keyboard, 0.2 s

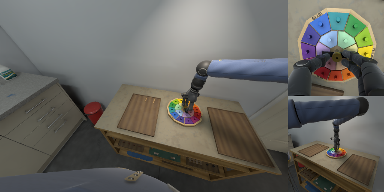R 358 640 517, 0 100 -1, 3 1 100, 35, tips 0 -29 177, 15 28 178, -15 28 178. Base. Camera 715, 0 70 71, 100 0 0

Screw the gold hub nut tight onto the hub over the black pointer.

> r1 q15
